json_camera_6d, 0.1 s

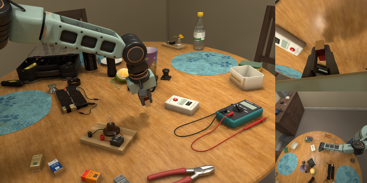R 35 47 891, 23 75 62, -93 35 -8, 16. Camera 1244, -6 -89 -46
{"arm": {"position": [0.035, 0.047, 0.891], "rotation": [0.275, 0.565, -0.778, -0.935, 0.347, -0.079], "gripper": 0.016}}

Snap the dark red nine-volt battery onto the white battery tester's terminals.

{"arm": {"position": [0.046, 0.031, 0.884], "rotation": [0.423, 0.443, -0.791, -0.840, 0.520, -0.158], "gripper": 0.000}}
